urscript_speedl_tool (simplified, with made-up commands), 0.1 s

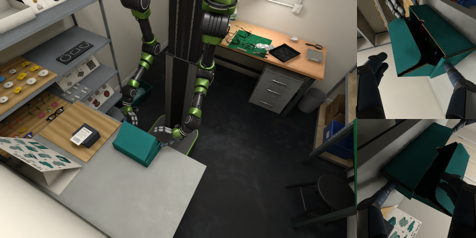R -253 1102 742, 28 35 -90, 59 -80 -12, 94, tips 0 -55 146, 12 55 146, -12 57 146. L -55 1044 624, -96 26 -9, 28 92 -28, 118, tips 0 68 145, 12 -67 147, -12 -67 146. Base. Camera 1979, 5 80 60, 100 -6 0

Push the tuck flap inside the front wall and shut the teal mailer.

right: speedl(in_tool([0.000, 0.000, 0.000, 0.00, 0.00, 0.00]), a=5)
right: rq_move(71)
right: set_thumb([0.000, 0.000, 0.000])
right: set_index([0.000, 0.000, 0.000])
right: set_middle([0.000, -0.010, 0.002])
left: speedl(in_tool([-0.030, -0.005, 0.026, -0.40, 0.23, -0.43]), a=5)
left: rq_move(15)
left: set_thumb([0.000, 0.000, 0.000])
left: set_index([0.000, 0.000, 0.000])
left: set_middle([0.000, 0.000, 0.000])
set_base([0.000, 0.000, 0.00])
